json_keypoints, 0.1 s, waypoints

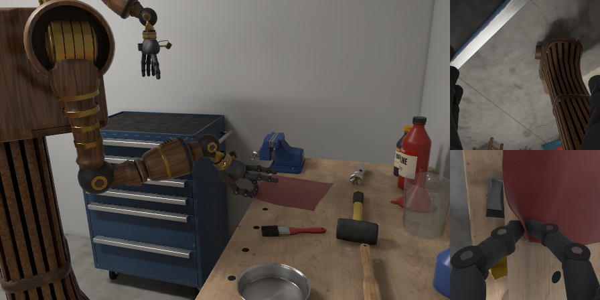R 572 -234 18, 62 -11 -78, 62 -55 57, 0, tips 0 -9 146, 23 102 129, 0 7 148, -23 102 129. L 435 370 377, 0 0 -100, 0 -100 0, 126, tips 0 76 145, 23 -74 147, 0 -74 147, -23 -74 147. Camera -17 -1232 534, 42 86 -30, 89 -45 -3
{"right": {"points": [497.5, -220.8, 111.7, 565.3, -228.5, 12.5, 577.7, -239.4, 23.8], "thumb": [0.0, -9.5, 146.2], "index": [23.0, 102.2, 129.2], "middle": [0.0, 6.9, 148.4], "ring": [-23.0, 102.2, 129.2]}, "left": {"points": [435.0, 369.9, 497.1, 435.0, 296.8, 377.1, 435.0, 442.9, 377.0], "thumb": [0.0, 75.8, 144.9], "index": [23.0, -74.1, 146.5], "middle": [0.0, -74.1, 146.5], "ring": [-23.0, -74.1, 146.5]}}

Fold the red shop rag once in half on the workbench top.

{"right": {"points": [529.8, -216.1, 128.0, 587.4, -228.5, 23.0, 600.4, -239.6, 33.3], "thumb": [0.0, 2.5, 140.2], "index": [23.0, 96.2, 134.2], "middle": [0.0, -12.1, 139.4], "ring": [-23.0, 96.2, 134.2]}, "left": {"points": [435.6, 370.1, 496.9, 435.6, 297.0, 376.9, 435.5, 443.1, 376.8]}}
